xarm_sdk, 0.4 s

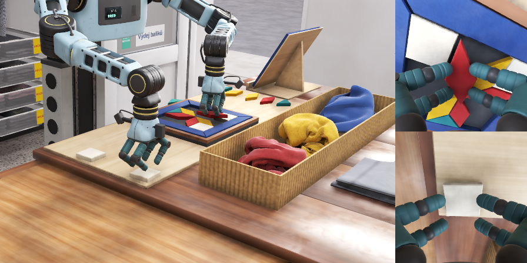R 582 -398 31, 0 0 -100, -8 100 0, 34, tips 19 -25 109, 19 25 109, -19 25 109, -19 -25 109. L 480 30 41, 0 0 -100, 39 -92 0, 18, tips 19 17 109, 19 -17 109, -19 -17 109, -19 17 109. Base. Camera 1428 -1368 594, -55 77 -34, 80 60 5
right.set_servo_cartesian([582.4, -397.9, 31.4, 179.9, 0.2, -175.6])
right.set_gripper_position(255)
right.move_thumb(18.6, -24.8, 109.0)
right.move_index(18.6, 24.9, 109.4)
right.move_middle(-18.6, 24.9, 109.4)
right.move_ring(-18.6, -24.9, 109.3)
left.set_servo_cartesian([480.3, 30.5, 40.7, 179.9, -0.1, 23.1])
left.set_gripper_position(136)
left.move_thumb(18.6, 16.7, 109.0)
left.move_index(18.6, -17.3, 109.0)
left.move_middle(-18.6, -17.5, 109.2)
left.move_ring(-18.6, 17.1, 109.0)
base.move(0.0, 0.0, 0.0)

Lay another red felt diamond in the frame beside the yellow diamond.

right.set_servo_cartesian([582.7, -396.9, 32.2, 179.9, 0.2, -175.6])
right.set_gripper_position(351)
right.move_thumb(18.6, -34.8, 118.0)
right.move_index(18.6, 35.9, 118.4)
right.move_middle(-18.6, 35.9, 118.4)
right.move_ring(-18.6, -35.9, 118.3)
left.set_servo_cartesian([480.3, 32.7, 38.4, 179.9, -0.1, 23.1])
left.set_gripper_position(23)
left.move_thumb(18.6, 12.5, 106.3)
left.move_index(18.6, -11.2, 105.0)
left.move_middle(-18.6, -11.4, 105.2)
left.move_ring(-18.6, 11.1, 105.0)
base.move(0.1, 0.1, 0.0)
